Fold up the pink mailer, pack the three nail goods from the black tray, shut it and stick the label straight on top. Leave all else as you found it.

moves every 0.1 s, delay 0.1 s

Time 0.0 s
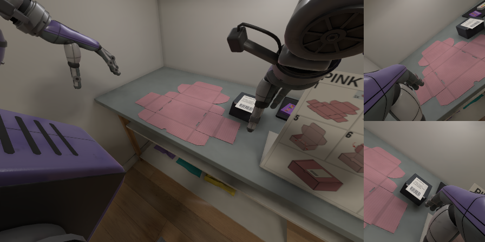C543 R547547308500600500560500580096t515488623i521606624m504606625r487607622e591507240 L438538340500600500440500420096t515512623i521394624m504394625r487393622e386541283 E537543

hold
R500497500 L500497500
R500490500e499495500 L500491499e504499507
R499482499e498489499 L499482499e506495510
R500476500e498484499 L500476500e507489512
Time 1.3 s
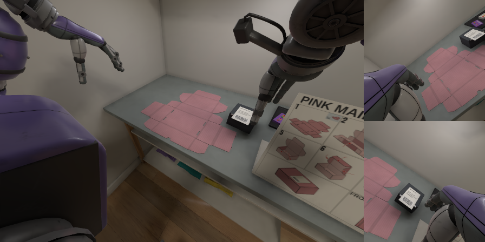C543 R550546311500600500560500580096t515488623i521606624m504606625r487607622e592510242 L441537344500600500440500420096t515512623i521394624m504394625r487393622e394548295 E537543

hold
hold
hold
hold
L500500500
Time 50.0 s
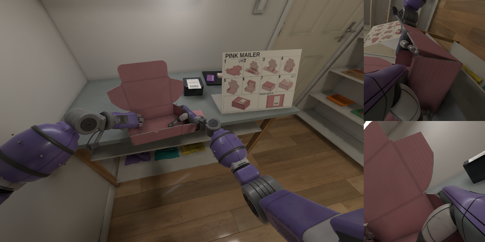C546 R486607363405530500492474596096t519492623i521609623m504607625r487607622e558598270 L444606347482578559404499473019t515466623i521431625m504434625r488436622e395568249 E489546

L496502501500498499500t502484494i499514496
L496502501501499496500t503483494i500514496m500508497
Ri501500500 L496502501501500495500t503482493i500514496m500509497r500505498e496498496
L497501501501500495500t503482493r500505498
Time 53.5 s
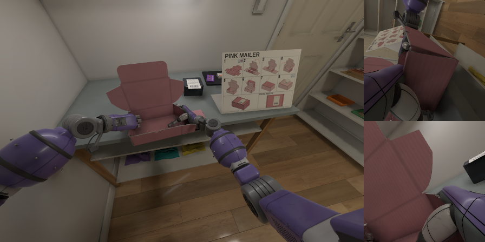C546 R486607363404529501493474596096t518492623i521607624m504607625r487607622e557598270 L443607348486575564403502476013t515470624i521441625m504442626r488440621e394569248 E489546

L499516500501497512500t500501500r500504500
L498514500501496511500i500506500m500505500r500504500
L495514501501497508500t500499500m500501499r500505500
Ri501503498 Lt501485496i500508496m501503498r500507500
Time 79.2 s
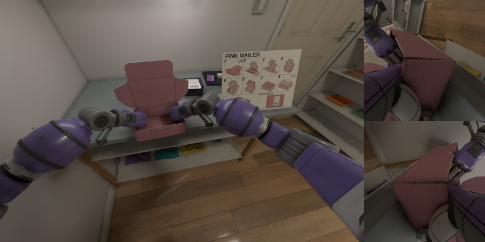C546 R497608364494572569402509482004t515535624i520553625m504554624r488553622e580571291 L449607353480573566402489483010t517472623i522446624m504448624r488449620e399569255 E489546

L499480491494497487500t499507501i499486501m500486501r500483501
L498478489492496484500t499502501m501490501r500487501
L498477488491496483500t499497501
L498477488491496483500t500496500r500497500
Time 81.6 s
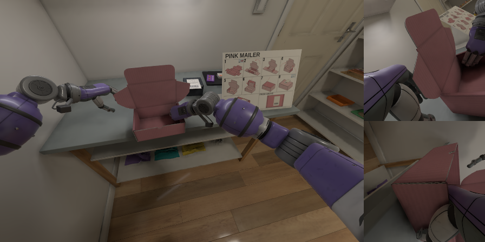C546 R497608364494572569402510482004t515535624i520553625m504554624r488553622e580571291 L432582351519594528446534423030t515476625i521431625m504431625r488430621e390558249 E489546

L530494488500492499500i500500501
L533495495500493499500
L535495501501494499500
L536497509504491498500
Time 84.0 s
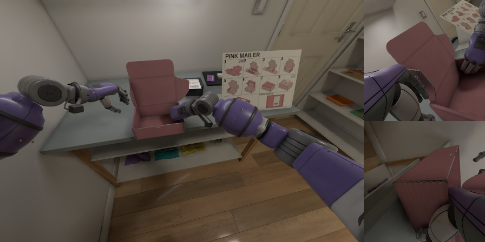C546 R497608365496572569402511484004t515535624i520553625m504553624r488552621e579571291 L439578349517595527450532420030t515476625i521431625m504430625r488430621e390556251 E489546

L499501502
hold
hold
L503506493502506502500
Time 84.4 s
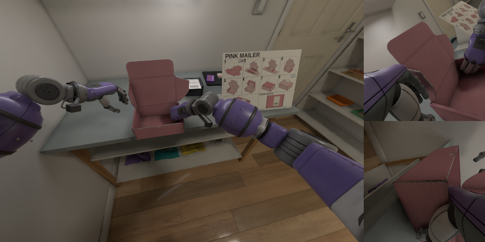C546 R497608365496572569402511484004t515535624i520553625m504553624r488552621e579571291 L439578349517595527450531419030t515476625i521431625m504431625r488430621e390556251 E489546

L506511486505513505500
L507513483506516506500
L508513484506517506500t500498500i500502500m500502500r500502500
L508513488506516507500t500495499i500501500m500501500
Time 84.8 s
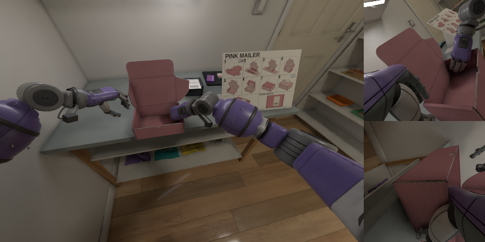C546 R497608365496572569402511484004t515535624i520553625m504553624r488552621e579571291 L441582343515594531434533432030t515476625i521431625m504431625r488430621e388558246 E489546

L509513493507514508500t500498500m500502500
L509514499508513509500t500496499i500501500
L509514504509511510500t500492498i500504499m500502499
L509514507509510511500t500501500i500501500m500500501
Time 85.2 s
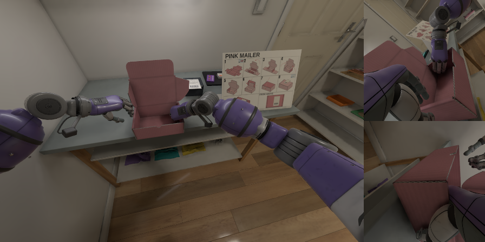C546 R497608365496572569402511484004t515535624i520553625m504553624r488552621e579571291 L444588341511592539418530451024t515472624i521432625m504433625r488432621e389561246 E489546

L509515508509510512500t500501501i500501501m500502501r500502500
L508516509510510512500t500502501i500499501m500500501r500503500
L506517511510510512500t501491498i500505499m500503499
L503521515510509511500t500499499i500502499m500502499
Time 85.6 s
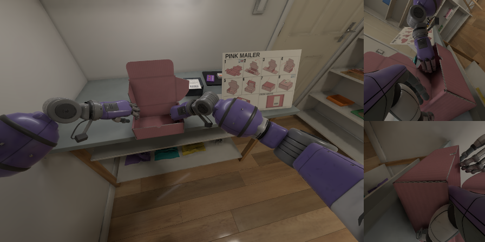C546 R497608365496572569402511484004t515535624i520553625m504553624r488552621e579571291 L448593344502586551407521468022t515471624i521434626m504434626r488434621e392563249 E489546

L499524520510508511500t500501501i500501500
L497526523511508512500
L496525522510507512500t500501501i500500501m500502500r500502500
L497519515507505508500t500495500i500504500m500504500r500504500
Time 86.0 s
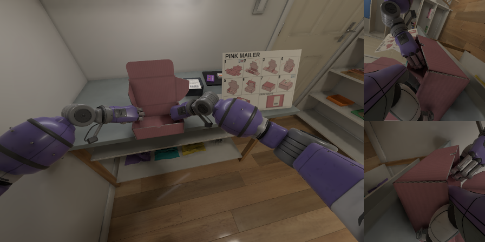C546 R497608365496572569402511484004t515535624i520553625m504553624r488552621e579571291 L447603353495577564402508482020t515470625i521435625m504436625r488435621e398568253 E489546

L499512508504502504500i500505500m500504500r500504500
L500506504t500495500i500506500m500504500r500504500
L499506501t500496500i500505500m500504500r500504500
L499508501499500501500t499500500i500506500m500504500r500504500
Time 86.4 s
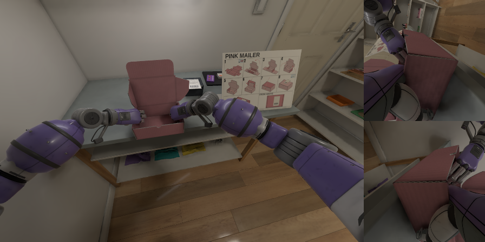C546 R497608365496572569402511484004t515535624i520553625m504553624r488552621e579571292 L447606356493573568401504486010t515466625i521441626m504441625r488440621e399569254 E489546

L500509501499499502500t500501500i500506500m500505500r500504500
L500511501499497505500i500500499m500505500r500505500e500498502
L500513501499495508500t501492498i500505498m500501499r500506500
L500514501499495510500t502477492i499511495m500503498
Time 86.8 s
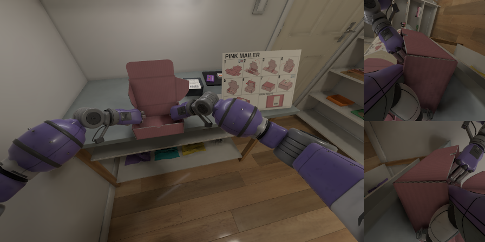C546 R497608365496572569402511484004t515535624i520553625m504553624r488552621e579571292 L447608356487574566402498482007t515466625i521444625m504445626r487445622e399568256 E489546

L500515501499495510500t504466484i499518492m500507495r501504498
L499514501500496507500t505463482i499520491m500508496r501506497
Lm501508496
Lr500505498
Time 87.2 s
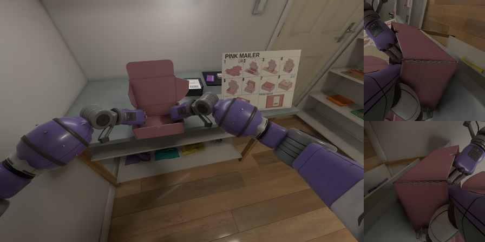C546 R497608365496572570402511484004t515535624i520553625m504553624r488552621e579571292 L447608357478572566403490478003t514464624i520446625m504446624r488446622e400568257 E489546

hold
R502512500t503525490i500485493m501495497r500497498 Li501520491
R502509500t501509497i500495498m500498499r500499500
R502506500t500499500i500501500m500501500r500501500
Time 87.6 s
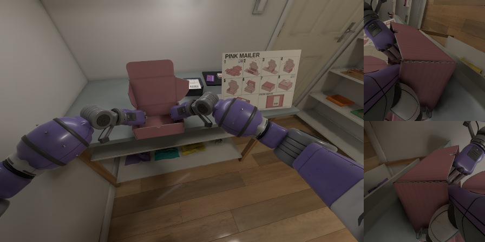C546 R497608365496572570402511484004t515534624i520553625m504553624r488552621e579571292 L447608357478572566403490478003t515464624i520446625m505446624r487447622e400568257 E489546

R502503500t500499500m500501500r500501500
R502500500t500498500i500502500m500502500r500502500
R502497501t500498500i500502500m500502500r500502500
R501493501499500501500t500495500i500507500m500507500r500508500
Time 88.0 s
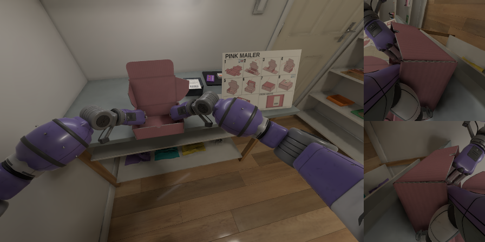C546 R498608364497572569402511484009t515532624i520556626m504556625r488554622e579571292 L447608356478571567403490478003t515465624i521446625m505446624r487447622e400568257 E489546

R502486497495500504500t500491500i500514499m500511499r500512500
R504481493490501509500t500493500i501515499m500513500r500509499
R505478491486501511500i501509500m500508501r500509500
R504477490485501512500t500499500i501501500
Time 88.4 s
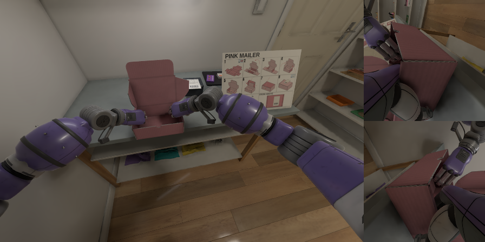C546 R499600361489580560401499484031t515524624i521571625m504569625r488566621e583568291 L447608356478571567403490478003t515465624i521447625m505446624r487447622e400568257 E489546

R504476490485502513500i500498501
R505478491485502512500
R508480496485504511500i500499500
R512484502486506510500
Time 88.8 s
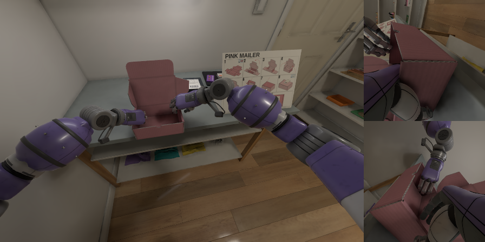C546 R500591356477587544403480489031t515524624i521570626m504569625r488569622e587566290 L447608356478571567403490478003t515465624i521447625m505446624r487447622e400568257 E489546

R517488511486509508500e508492500
R520491518487511506500
R522492521487513505500
R523494521487513505500
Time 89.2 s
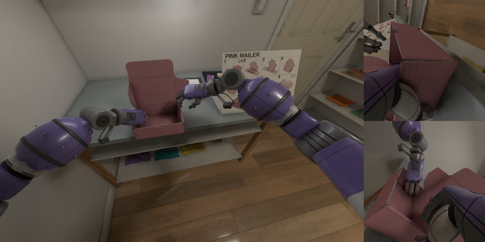C546 R508585360472591530405469508031t515524624i521569625m504569625r488569622e589562291 L447608356478571567403490478003t515465624i521447625m505446624r487447622e400568257 E489546

R523493522487513505500
R521494523487513504500
R517495528489511503500
R511497534492509503500
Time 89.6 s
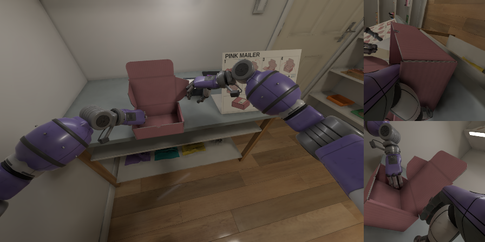C546 R518582369470594518412466532031t515524624i521569625m504569625r488569622e588559293 L447608356478571567403490478003t515465624i521447625m505446624r487447622e400568257 E489546

R501500541496506502500
R490503541
R480503521500501499500
R476502497500502499500
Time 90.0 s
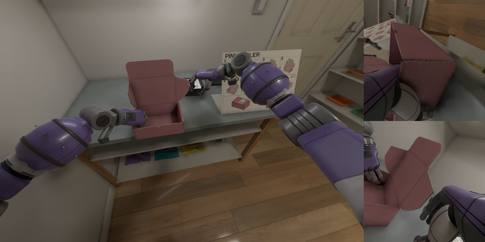C546 R517582384468594514415465540031t515524624i521569625m504569625r488569622e574556301 L447608356478571567403490478003t515465624i521447625m505446624r487447622e400568256 E489546

R486502479501504499500
R499502471501505500500e535509480
R501501467500507500500
R496499468499508500500
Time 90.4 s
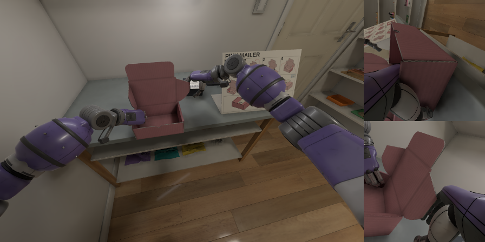C546 R513582373471594517418466546031t515524624i521569625m504569625r488569622e586559294 L447608356478571567403490478003t515465624i521447625m505446624r487447622e400568257 E489546

R487497471499509500500
R479494475500509501500
R473494480500507501500i501500501
R468495484500506501500i501501501
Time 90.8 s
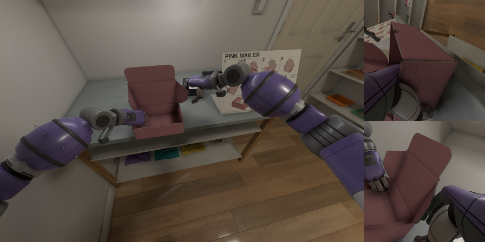C546 R507580363473594521425466556030t515524624i520568625m504569625r488569622e591560291 L447608356478571567403491478003t515465624i521447625m505446624r487447622e400568256 E489546

R464498491502508503500
R461500497505512505500i501502500
R463501502505513505500
R467501507504512504500i500500499m501501500
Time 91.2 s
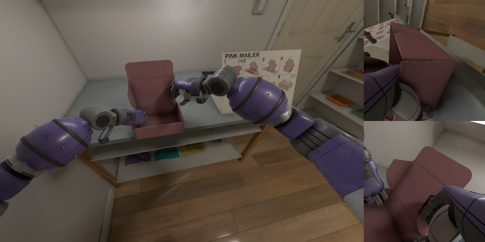C546 R491579360471591530437458566030t515524624i521570626m503568625r488569622e582567293 L447608357478571566403490478003t515465625i521447625m505446624r487447622e400568257 E489546

R472503514503511502500
R478505520501510501500
R480505522501510500500m500503500
R482505520501509500500r500501500
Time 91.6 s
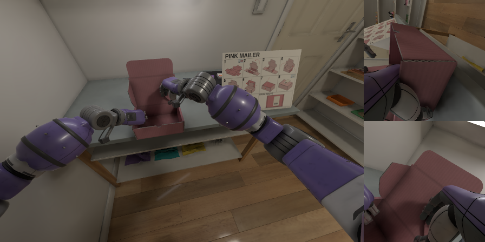C546 R482580365473589536448455573030t515524624i521569625m504569625r488568622e568571296 L447608357477571566403490478003t515465625i521447625m505446624r487447621e400568257 E489546

R487504513m500502501
R495503506500502500500
R499502503
R502502500499499499500m500504501
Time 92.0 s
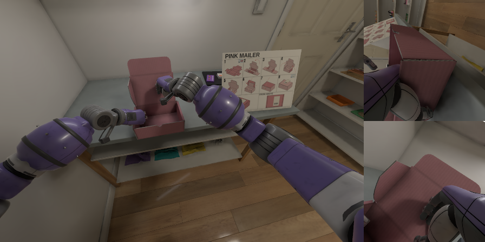C546 R478580369475589539453454576030t515524624i521569625m504567625r488570622e563572296 L447608357477571566403490477003t515465625i521447625m505446624r487448621e400568257 E489546

R516499487498492498500
R533497475496485497500m500504501
R543497481495482495500
R545498496494482494500
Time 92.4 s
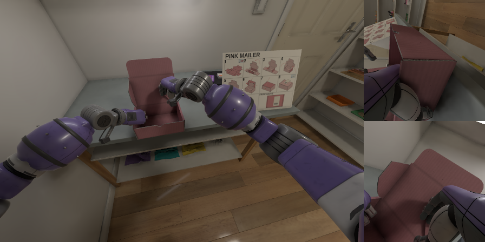C546 R490579361474591531439459568031t515524624i521569625m504571626r488570622e578568294 L447608357477571566403489477003t515465625i521447625m505446624r487448621e400568257 E489546

R546499509493482494500m499501500
R545499515494483495500m499500500
R529498512496489497500m500498499
hold
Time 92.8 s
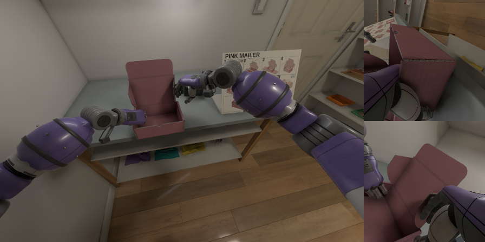C546 R506579364475595519423468556032t515524624i521569625m504571626r488570622e589559293 L447608357477571566403490477003t515465625i521447625m505446624r487448621e400568257 E489546

R501501502
hold
R500501502500500500500
hold
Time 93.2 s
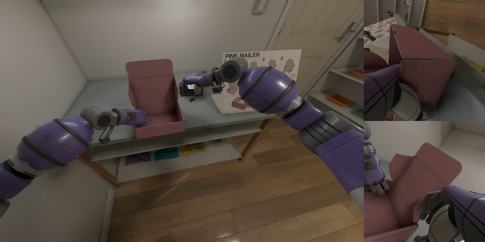C546 R507578364475595518422469555031t515524624i521569625m504570625r488570622e589558293 L447608357477571566403490477003t515465625i521447625m505446624r487448621e400568257 E489546

R500500500t500497500i500504500m500503500r500504500
R511493488t500491500i500509500m500509500r500509500e517492492 L497512499
R524483476499502500500t500486500i500514500m500514500r500513500 L497510499
R525473475498507499500t500483500i500517500m500517500r500515500 L497508498
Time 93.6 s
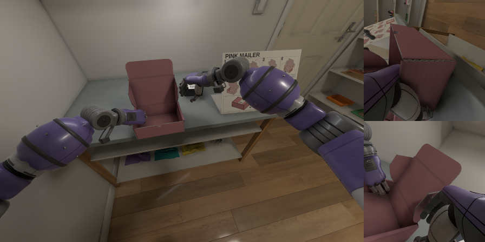C546 R511576361475595518423469555041t515519624i521575625m504575625r488576622e596555289 L447608356477571566403490477003t515465625i521447625m505446624r487447621e400568257 E489546

R519467480497512498500t500483500i500517500m500517500r500517500 L498506499
R513463485497516498500 L498504499
R511461487497518498500 L498502499
R511459487497519497500 L498502499
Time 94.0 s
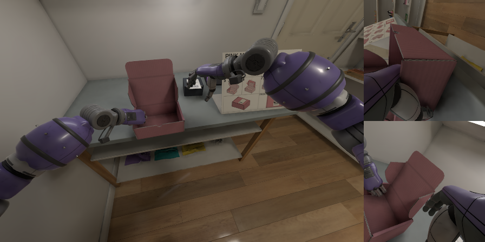C546 R518561352480596519434473570078t515501624i521594625m504594625r488594622e601548287 L447608356477572566403489477003t516464625i522446625m505446624r487447621e400567256 E489546

R511461488496518497500 L498502499
R510461488496518498500
R510460488497519498500
R510460488497519497500
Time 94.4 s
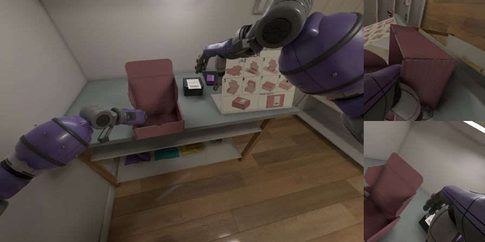C546 R524542346489598519458478588080t515499624i521594625m504595625r488595622e599540291 L447607356476572566403489477003t516464625i522446625m505446624r487447621e400567256 E489546

R510462488496518497500
R506475492497511498500
hold
hold
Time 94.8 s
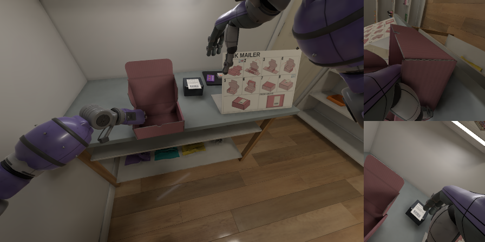C546 R527531342495598517474482595080t515499624i521594625m504595625r488595622e595533295 L447607356476572566403489477003t516464625i522446625m505446624r487447621e400567256 E489546

hold
hold
B507500500
B519500500
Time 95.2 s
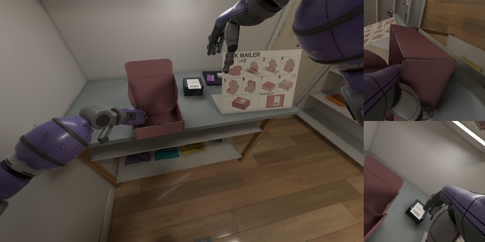C546 R527531342495598517473483595080t515499624i521594625m504595625r488595622e595533296 L447608356476572565403489477003t516464625i522446625m505446624r487447621e400567257 E489546

B533501500
B546501501
B556501501
B561501501
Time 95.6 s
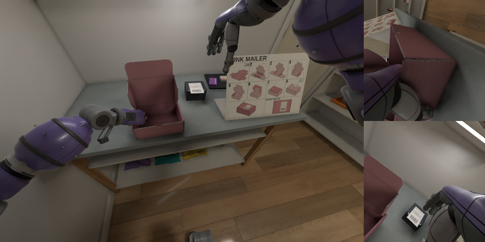C546 R527531342495598517473483595080t515499624i521594625m504595625r488595622e595533295 L447608356477572565403489478003t516464625i522446625m505446624r487447621e400567257 E489546

B562501500
B558501500
B551501500
B541500501
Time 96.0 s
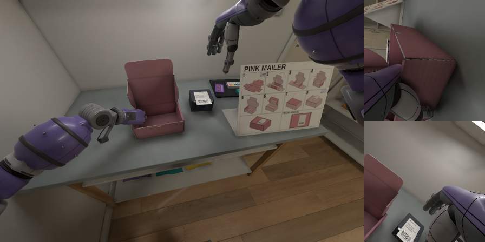C546 R527532342495599516473483595080t515499624i521594625m504595625r488595622e595533294 L447607356477572565403489478003t516465625i522446625m505446624r487447621e400567256 E489546

B530500500
B515500500
hold
hold
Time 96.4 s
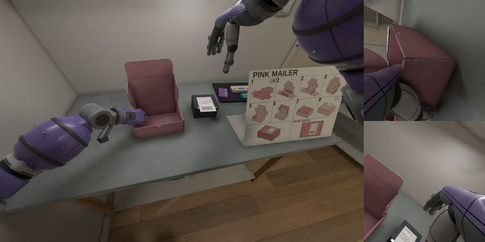C546 R527532342495599516473483595080t515499624i521594625m504595625r488595622e595533294 L447607356477572565403489478003t516464625i522446625m505446624r487447621e400567256 E489546

hold
hold
hold
hold
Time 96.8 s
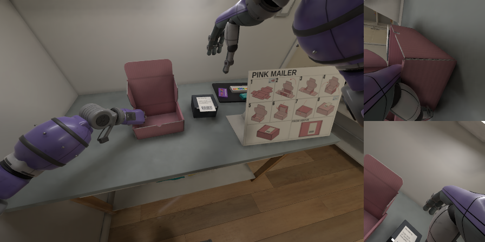C546 R527531342495599517473483595080t515499624i521594625m504595625r488595622e595533295 L447607356476572565403489477003t516465625i522446625m505446624r487448621e400567256 E489546

L500500500t502466483r501504498
L500499500t501483494i498509496m500503498r501502499
Lt500501500i500501500m500499500r500499500
L500498500i500499500
L500497500t500501500i501499500m500498500r500498500
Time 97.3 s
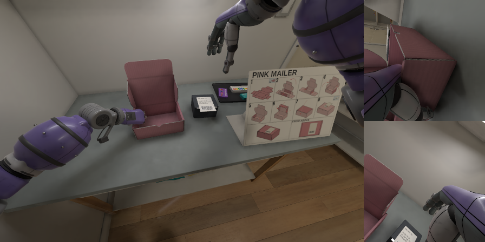C546 R527532342495599516473483595080t515499624i521594625m504595625r488595622e595533295 L447607356476572565403489477007t516467625i522445626m505445624r487447621e400567256 E489546

L500497501t500501500i500498500m500498500r500497500
L500496500500500499500t500502500i500497500m500497500r500496500
L500488494497499493500t499508499i500489499m500491500r500491500
L500479487493499486500t499510499i499487499m500488501r500486500
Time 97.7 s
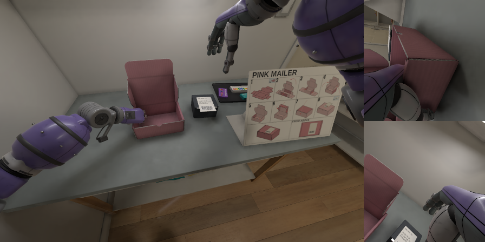C546 R527532342495599516473483595080t515499624i521594625m504595625r488595622e595533295 L447604355479574564403492477014t516470625i522441625m505441624r487442621e399566256 E489546

L499475485491499483500t499507500i499490500m499490501
L499475485491498482500
L499474485491498482500
L499476486491498483500t500501500i500499500m500498500r500498500
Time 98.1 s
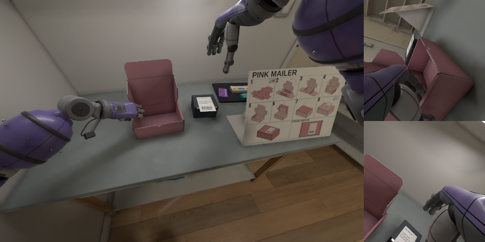C546 R527532342495599516473483595080t515499624i521594625m504595625r488595622e595533295 L447594348498585553404514474031t515477625i521430625m504431625r487430621e394563252 E489546

L499479487491495485500t500506500i500493500m500492500r500493500
L499483489491491489500t500512500i500488500m500487500r500488500
L499486491491487492500t500516500i500484500m500483500r500484500
L498489494491484495500t500516500i500484500m500484500r500484500
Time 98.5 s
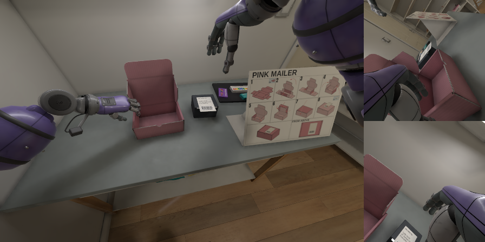C546 R527532342495599516473483595080t515499624i521594625m504595625r488595622e595533295 L447586342507591542412526460053t515487625i521419626m504419625r487419622e391560249 E489546

L499490494491482496500
L499489494491482496500
L498490494491483496500
L498490494491483496500
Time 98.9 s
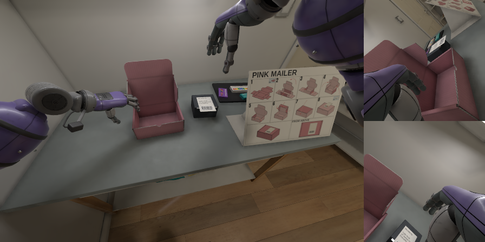C546 R527532342495599516473483595080t515499624i521594625m504595625r488595622e595533295 L446582339503596529429523433074t515498625i521409626m504409625r487408622e389558248 E489546

L498490494491483496500
L498489494491483496500
L498489494491483496500
L499487495492483497500
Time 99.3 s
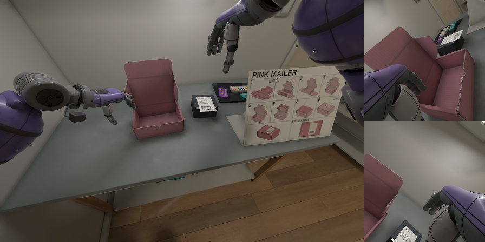C546 R527532342495599516473483595080t515499624i521594625m504595625r488595622e595533295 L445577336503598517450516415074t515498625i521409626m504409625r487408621e389556250 E489546

L499481495493482497500e501489509
L500475496495481497500e501486510
L500468497497481498500
L502463498498481499500
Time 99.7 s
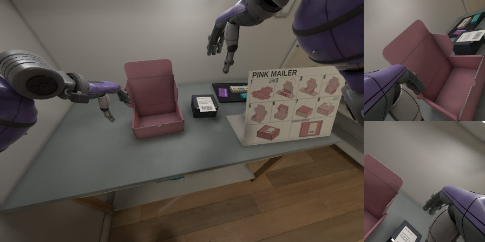C546 R527532342495599517473483595080t515499624i521594625m504595625r488595622e595533295 L445568334503599512473512405074t515498625i521409625m504408625r487408621e390551254 E489546

L503458499500481500500
L503454500501480500500
L503454500501481500500
L503455500501481500500
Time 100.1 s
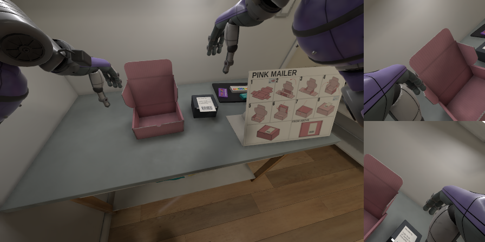C546 R527532342495599516473483595080t515499624i521594625m504595625r488595622e595533295 L446549334500599513501513401074t515498625i521409625m504408625r487408621e395542263 E489546

L503456500501481500500e514464521
L503457499501481501500e512454516
L502473499500488501500e507468508
Le502488502
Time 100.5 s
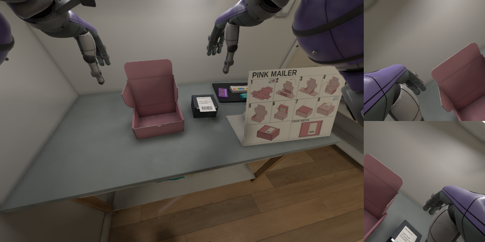C546 R527532342495599517473483595080t515499624i521594625m504595625r488595622e595533295 L447532334496599514525514404074t515498625i521409625m504408625r487408621e399527270 E489546

hold
hold
L500500500
hold
L500500499
